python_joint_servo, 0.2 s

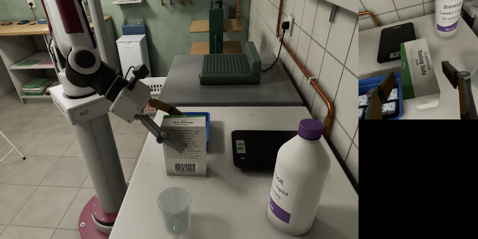R joints 12 34 101 79 41 -118, 681 43 973, 56 55 -63, 70 -72 0, 99. Camera 1103 -263 1338, -69 49 -53, 61 79 -7
arm.servo_j([0.210, 0.601, 1.764, 1.373, 0.724, -2.062])
arm.gripper.move(0.099)

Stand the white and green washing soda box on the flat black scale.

arm.servo_j([0.196, 0.614, 1.747, 1.376, 0.716, -2.053])
arm.gripper.move(0.059)
